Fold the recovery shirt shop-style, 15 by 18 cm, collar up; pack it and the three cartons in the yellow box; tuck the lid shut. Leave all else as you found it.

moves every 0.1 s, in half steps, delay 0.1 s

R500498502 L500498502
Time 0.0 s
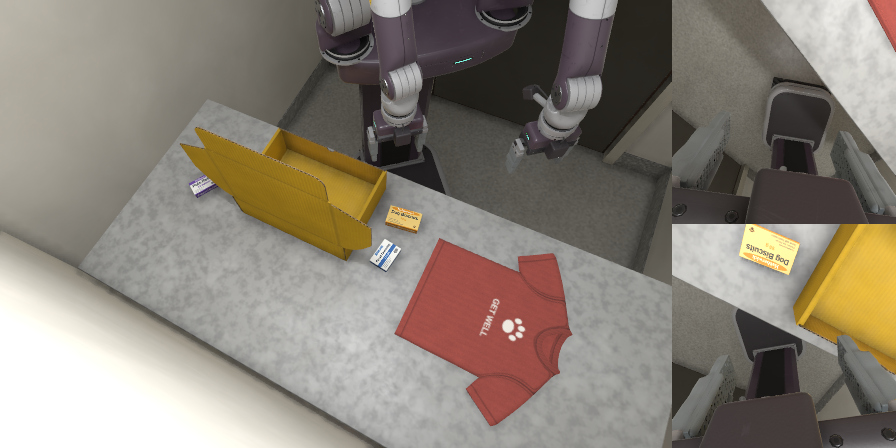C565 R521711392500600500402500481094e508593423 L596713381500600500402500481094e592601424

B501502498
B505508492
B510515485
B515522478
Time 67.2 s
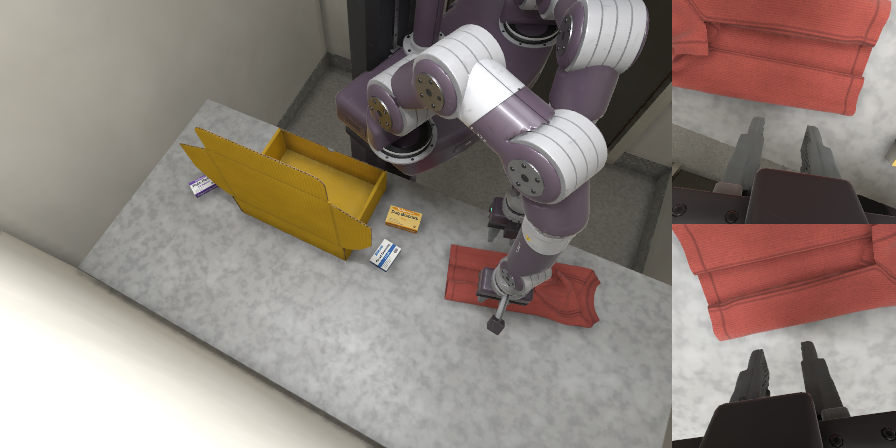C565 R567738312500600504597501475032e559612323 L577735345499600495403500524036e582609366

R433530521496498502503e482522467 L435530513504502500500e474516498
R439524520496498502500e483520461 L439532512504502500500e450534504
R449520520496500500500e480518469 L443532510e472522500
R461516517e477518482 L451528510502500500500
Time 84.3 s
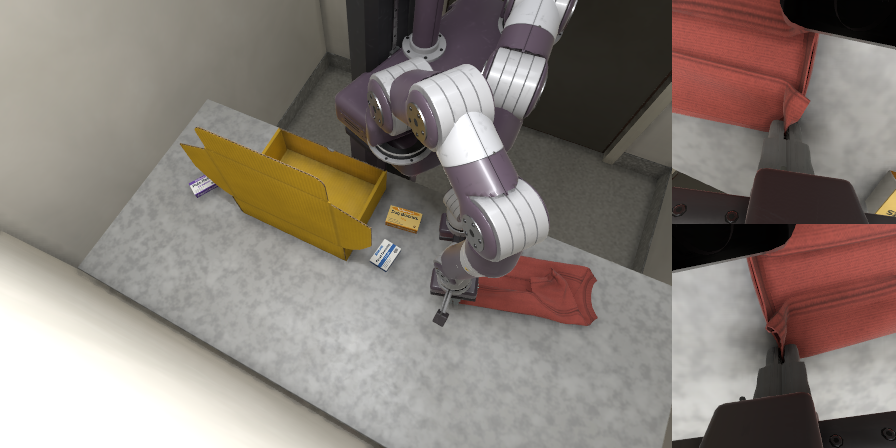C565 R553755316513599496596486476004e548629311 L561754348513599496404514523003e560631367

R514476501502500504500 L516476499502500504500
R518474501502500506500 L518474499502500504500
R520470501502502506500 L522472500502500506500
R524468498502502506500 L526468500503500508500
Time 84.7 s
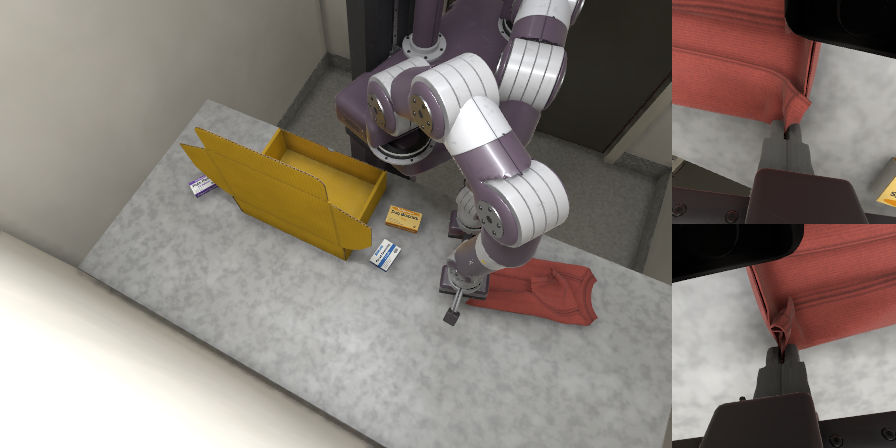C565 R556750316510599497597489476004e552623314 L564750347510599497403511524003e564625366

R526468496503500508500 L528468498503500508500
R526468494503498508500 L528468496502500506500
R526468492500498506500 L526468492500500506500
R525468490498498506500 L525468490498500504500
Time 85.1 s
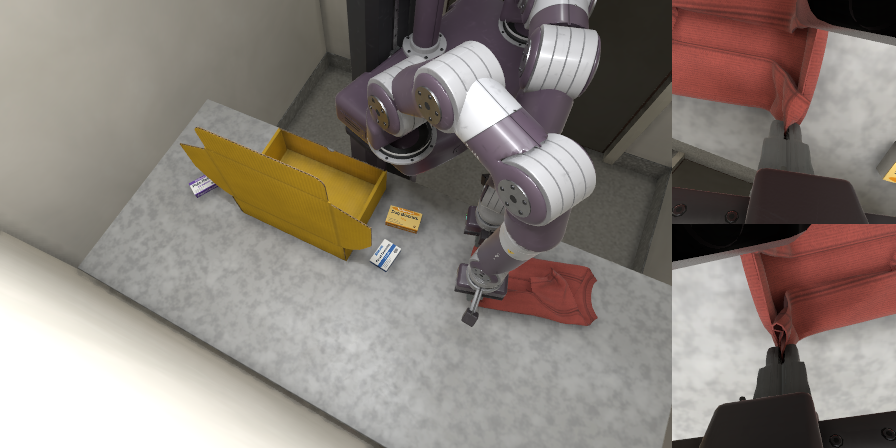C565 R562742314504600499597496476004e557616318 L570742346504600499403504524003e572618365

R525468490 L529468492498500504500
R527468492498500504500 L530470496
R532468494500502504500 L530472494502498502500
R534470498e528474498 L530472496502498502500e516490503
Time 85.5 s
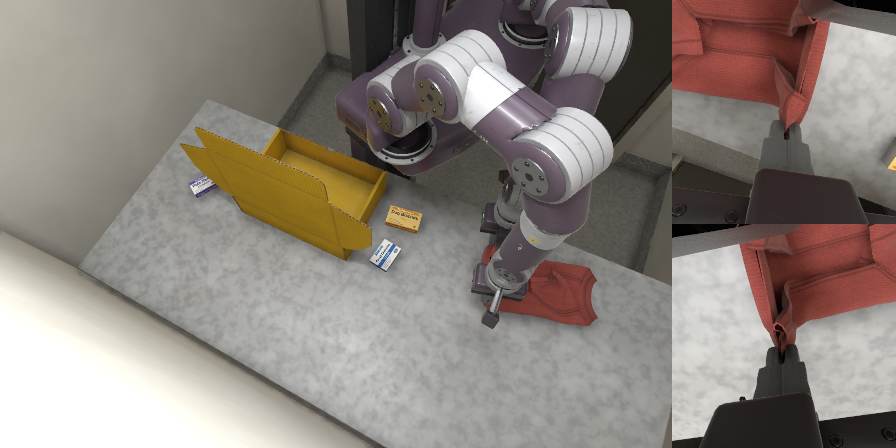C565 R568735311501600498597499476004e560610322 L577736344501600499403501524003e579612365

R534474500502500502500e526478496 L532472496500500502500e514490505
R530480504502498502500e514492503 L532476496500502502500e528482504
R529482506502496500500e513490509 L532478496e516492503
R528482502502496500500 L532482494500504500500e524490504
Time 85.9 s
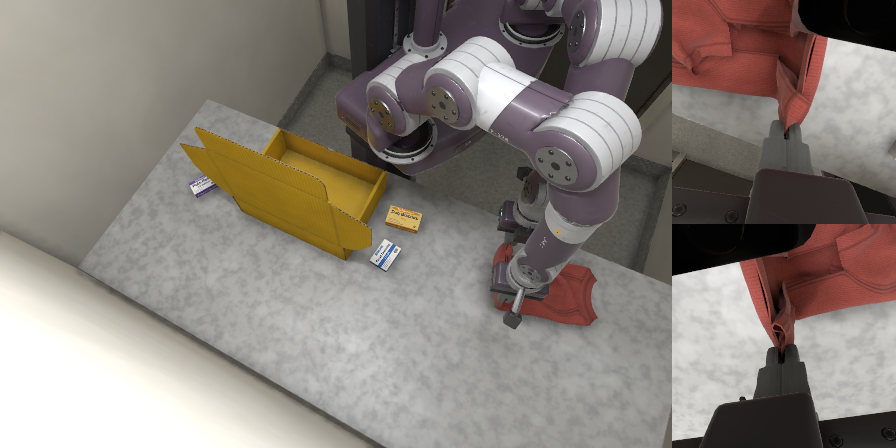C565 R575730311500600500597500477004e565605323 L584730342499600499403500524003e585608366

R530484496502496500500e502496504 L534484494e526490502
R533484492500498500500 L534484494
R535484491 L530486496
R530486494498502500500 L526488498
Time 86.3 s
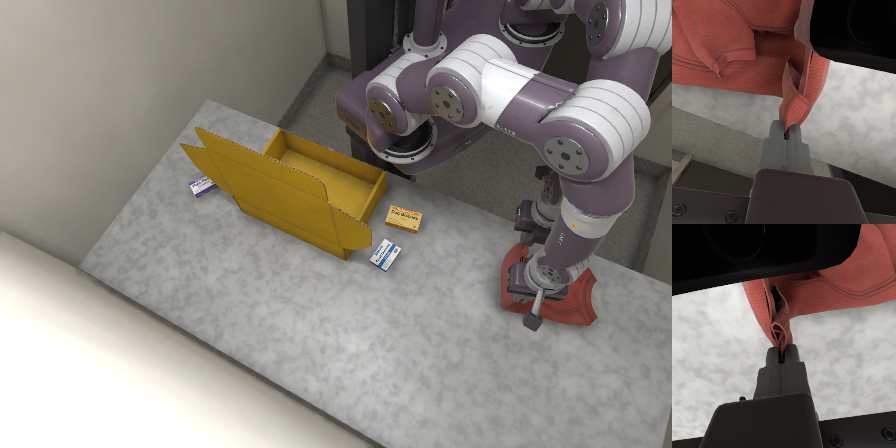C565 R582727309500600500598500479004e567603325 L591727340499600499403500525003e591605367

R524490496 L522490498500498500500
R514494499500502500500 L516494501
R508496499500504500500 L508496501500498500500
hold
